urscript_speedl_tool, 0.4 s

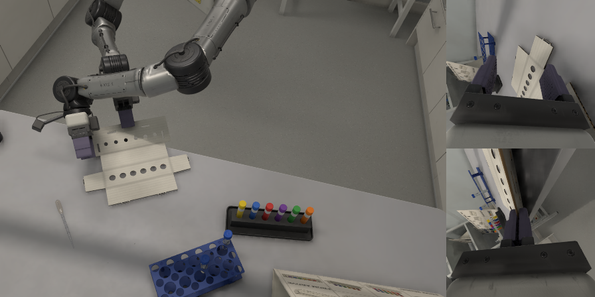R -213 891 710, 26 54 -80, -16 84 51, 2. L -299 854 571, 26 53 -81, -16 85 51, 71. Base. Camera 937, 7 81 58, 100 -8 0

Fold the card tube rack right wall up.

speedl(in_tool([0.001, 0.013, 0.002, 0.15, 0.00, 0.00]), a=5) # right
rq_move(255) # right
speedl(in_tool([0.001, 0.000, -0.022, -0.02, -0.02, -0.05]), a=5) # left
rq_move(169) # left
set_base([0.000, 0.000, 0.000])
